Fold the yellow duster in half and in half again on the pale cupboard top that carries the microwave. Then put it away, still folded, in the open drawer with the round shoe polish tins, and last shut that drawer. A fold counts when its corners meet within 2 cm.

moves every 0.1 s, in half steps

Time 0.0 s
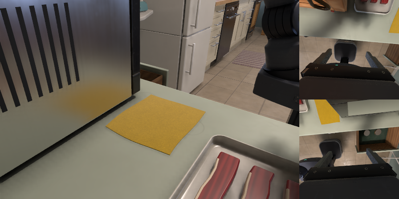C529 R507498397500600500418500557110e572451439 L588522330500600500417500556110e663452347

R503498500 L503498500
R516510491
R538528477
R557542466500498500500
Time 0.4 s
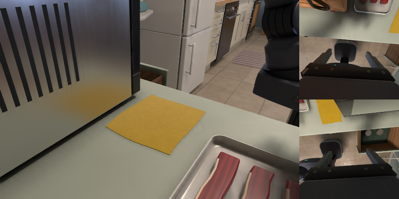C529 R512502394500600500418500557110e574451440 L588522330500600500417500556110e663452347

R567552456
R572560450500498500500
R572562450
R561560445500498500500
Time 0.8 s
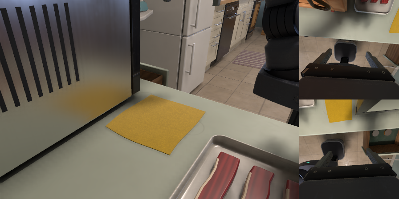C529 R526514384500600500417500555110e578449442 L588522330500600500417500556110e663452347

R548562433
R521560423
R493552419
R468544419497498500500
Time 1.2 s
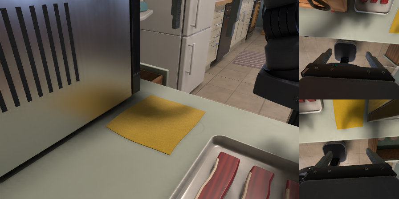C529 R529525370500600501417500555110e571452434 L588522330500600500417500556110e663452347

R451538419
R445532424
R443530425
R448526432
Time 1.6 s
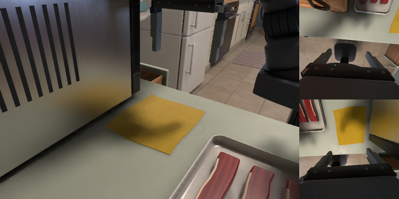C529 R516534351501600500416501554110e559461418 L588522330500600500417500556110e663452348

R455522441
R469514461
hold
R500498500
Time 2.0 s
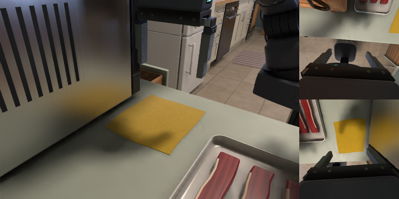C529 R511537344501600500416501554110e554467409 L588522330500600500417500556110e663452348

hold
hold
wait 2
R506496501
hold
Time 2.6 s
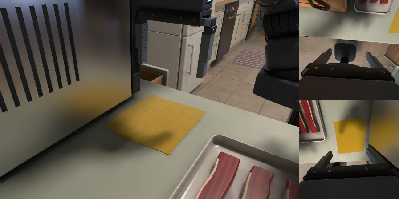C529 R511537344500600500416500554110e554467409 L588522330500600500417500556110e663452348

hold
R503496500
hold
R502504499501500502482
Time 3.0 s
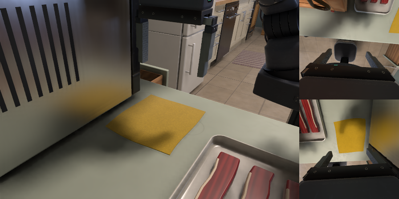C529 R511536344500600500416500554110e554467409 L588522330500600500417500556110e663452348

R494526495
R486552488
R482566486
R485564486
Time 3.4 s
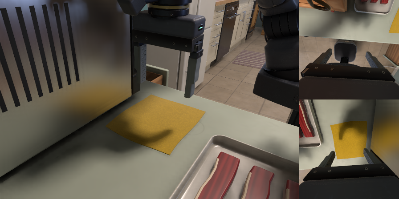C529 R508547342500600500416500554092e551471406 L588522330500600500417500556110e663452348

R491558491e478530487
R496552495
R500542500
R501536502
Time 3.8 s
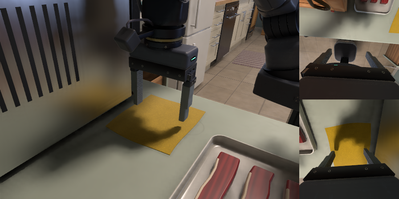C529 R507558341500600500416500554092e548476404 L588522330500600500417500556110e663452348

R503524500
R503516500
R503510500
R503506500
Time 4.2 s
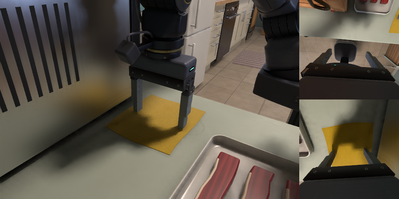C529 R507562341500600500416500554092e547477403 L588522330500600500417500556110e663452348

R503502500
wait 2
R503502500
R503504500500500500493
hold
R503502500500500500493
hold
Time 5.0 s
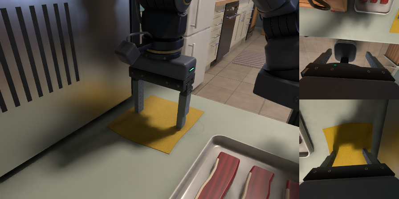C529 R507562341500600500416500554085e547477403 L588522330500600500417500556110e663452348

R503502500500500500492
hold
R503504500
hold
R503504500500500500493
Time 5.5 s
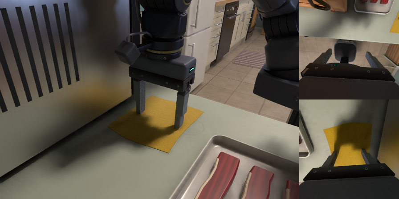C529 R507562341500600500416500554077e547477403 L588522330500600500417500556110e663452348

hold
R503502500500500500492
hold
R503504500500500500492
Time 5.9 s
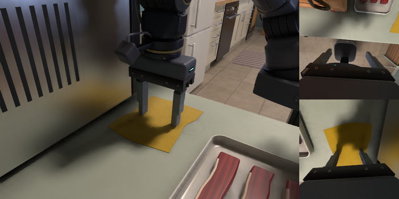C529 R506562341500600500416500555064e547477403 L588522330500600500417500556110e663452348

hold
R504502502
R504502502500500500493
R503504500
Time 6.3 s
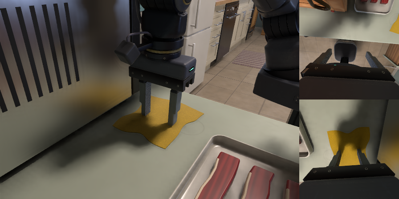C529 R506562341500600500416500555050e547477403 L588522330500600500417500556110e663452348

hold
hold
R503504500502500499493
hold
R504502499500500500500
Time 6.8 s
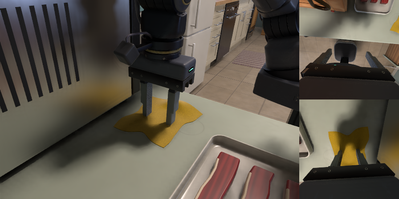C529 R506562341500600500416500555043e547478403 L588522330500600500417500556110e663452348

hold
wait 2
R503502500500500500492
R503504500
hold
